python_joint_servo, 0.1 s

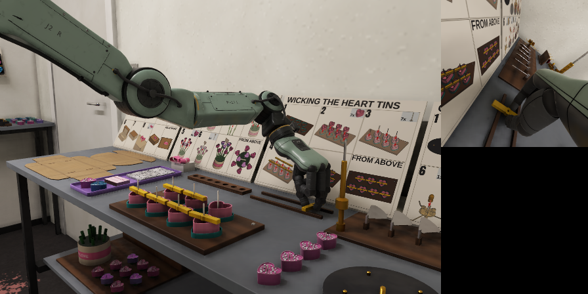R joints 10 49 40 -41 -85 87, 746 -256 25, -1 -7 -100, -9 -99 7, 4, tips 19 40 148, 21 73 150, 8 53 89, -13 48 79. Torso joints 669. Base. Camera -26 -736 329, 68 71 -19, 72 -70 0
arm.servo_j([0.175, 0.848, 0.691, -0.715, -1.492, 1.525])
arm.gripper.move(0.004)
arm.move_thumb(0.019, 0.040, 0.148)
arm.move_index(0.021, 0.073, 0.150)
arm.move_middle(0.008, 0.053, 0.089)
arm.move_ring(-0.013, 0.048, 0.079)
torso.move(0.669)
base.move(0.000, 0.000, 0.000)

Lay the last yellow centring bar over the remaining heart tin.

arm.servo_j([0.174, 0.851, 0.685, -0.715, -1.491, 1.528])
arm.gripper.move(0.000)
arm.move_thumb(0.019, 0.043, 0.148)
arm.move_index(0.021, 0.068, 0.150)
